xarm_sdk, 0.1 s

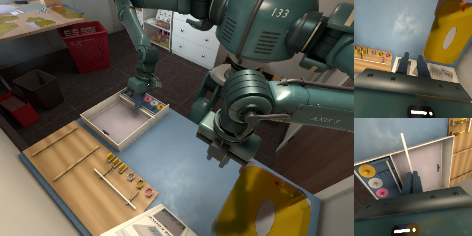R 393 -254 872, 33 0 -94, 94 0 33, 4. L 488 123 1008, -9 1 -100, -1 100 1, 22. Base. Camera 728 145 1371, -57 -36 -74, -60 80 8
right.set_servo_cartesian([393.2, -254.2, 872.3, 160.8, -0.1, 89.9])
right.set_gripper_position(29)
left.set_servo_cartesian([487.7, 123.3, 1007.9, 179.5, -5.1, -179.6])
left.set_gripper_position(173)
base.move(0.0, 0.0, 0.0)

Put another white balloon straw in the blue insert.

right.set_servo_cartesian([349.2, -283.7, 870.3, 161.6, 0.1, 89.8])
right.set_gripper_position(37)
left.set_servo_cartesian([487.7, 123.4, 1007.8, 179.5, -5.1, -179.6])
